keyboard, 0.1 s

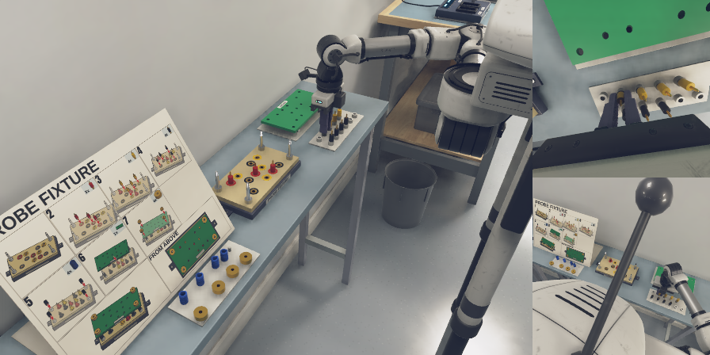R 158 682 1104, 0 100 0, 51 0 86, 12. Base. Camera 710, -1 61 79, 100 1 0

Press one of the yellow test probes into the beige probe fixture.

> x12
